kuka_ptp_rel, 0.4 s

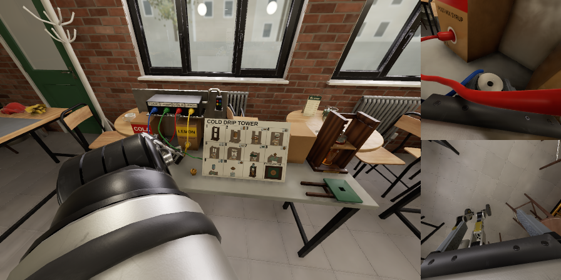R joints -14 120 19 127 115 -76 42, 325 -301 325, 0 0 -100, 0 -100 0, 110. L joints 8 64 -57 38 -3 -44 -37, 204 828 18, 2 94 -35, 100 -2 2, 52. Torso joints 478. Base. Head 60 35. Camera 84 76 588, 41 71 -58, 87 -50 0

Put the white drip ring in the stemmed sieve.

L: PTP_REL {A1 -4.20, A2 3.48, A3 -0.09, A4 7.91, A5 -3.06, A6 -2.45, A7 6.85}
L: GRIP(42.4)
